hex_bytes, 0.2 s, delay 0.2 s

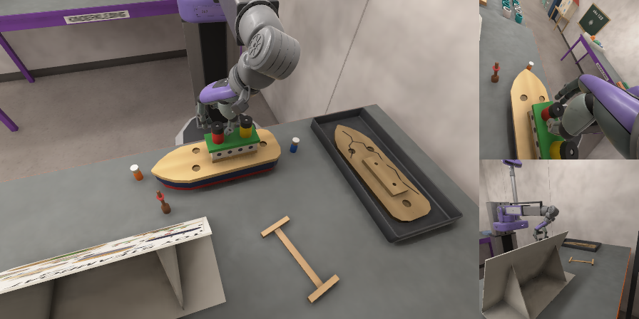R -48 408 421, 0 100 0, -88 0 47, 41, tips 15 20 122, 23 76 123, 6 75 123, -9 31 76, -18 31 68. Base. Camera 574, 1 79 62, 100 -1 0

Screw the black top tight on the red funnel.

7F87FD7F47FC80C59E8F5800800800800800800800800800800800800800800800800800800
